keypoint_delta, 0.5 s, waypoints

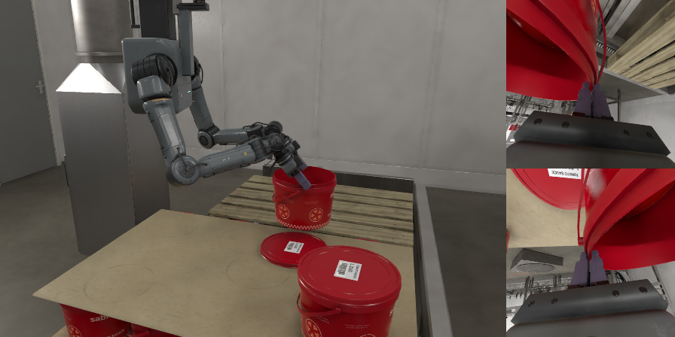R 202 493 1397, 63 77 -4, 7 0 100, 8. L 220 492 1646, 64 77 -5, 7 1 100, 8. Base. Camera 1412, 0 29 96, 100 0 0

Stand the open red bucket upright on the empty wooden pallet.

R501498501502499505501499492 L501498501499500493500500506 B543654554
